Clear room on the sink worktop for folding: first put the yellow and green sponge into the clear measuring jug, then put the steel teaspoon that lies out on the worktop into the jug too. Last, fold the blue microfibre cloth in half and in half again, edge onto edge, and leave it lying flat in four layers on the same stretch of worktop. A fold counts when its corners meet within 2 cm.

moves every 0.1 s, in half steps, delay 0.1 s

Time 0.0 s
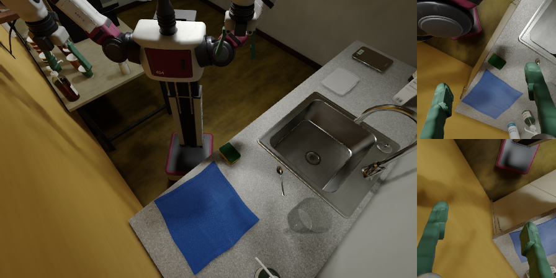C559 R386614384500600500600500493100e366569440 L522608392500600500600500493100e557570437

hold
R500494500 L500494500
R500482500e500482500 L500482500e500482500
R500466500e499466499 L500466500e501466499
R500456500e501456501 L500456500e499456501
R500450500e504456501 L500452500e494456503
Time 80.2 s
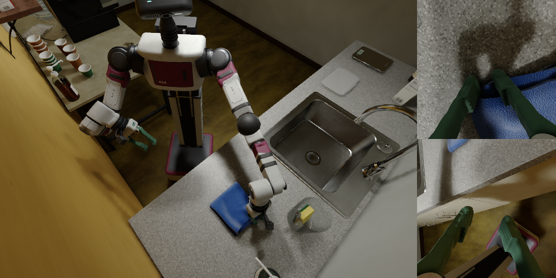C559 R440681347563575481423561484038e384689383 L550718282515596475414500448019e537655355

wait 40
L500500500500500500490
L499500499
L497502497500500500491
L494502497e484474488
L493500496e484468488
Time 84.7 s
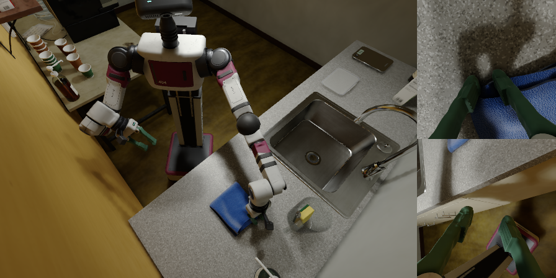C559 R440681347563575481423561484038e384689383 L550718281515596475414500448019e537654354

L494500497500500500492e493490496
L496500499500500500495e503514503
L500500500500500500495
L501502501500500500495
L500500500
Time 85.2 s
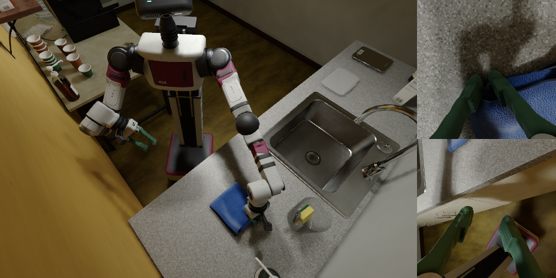C559 R440681347563575481423561484038e384689383 L549718281515596475414500448004e535652353

hold
hold
hold
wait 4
L501498499
L501494499
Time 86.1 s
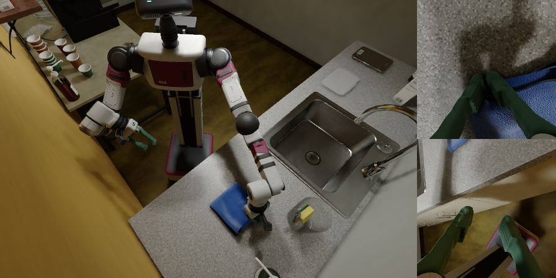C559 R440681347563575481423561484038e384689383 L549718281515596475414500448004e535651353

L501490499e506502503
L501490501e510516507
L500488503e513522510
R500500500 L499486504
L499484504
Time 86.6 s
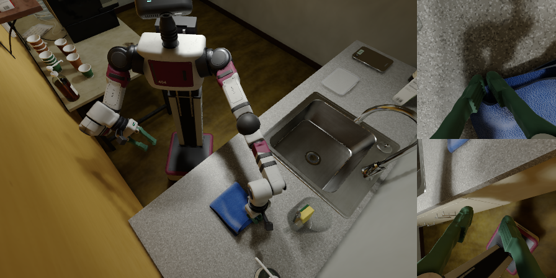C559 R440681347563575481423561484038e384689383 L549715281515596475414500448004e537653354

L497480506
L494478506
L495482509
L495482511
L493484513
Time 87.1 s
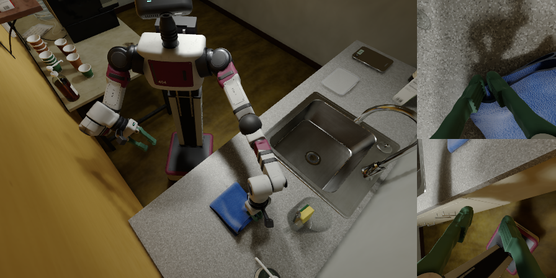C559 R440681347563575481423561484038e384689383 L548710283515596475414500448004e539658357

L493486513
L495488511
L496492507
hold
hold
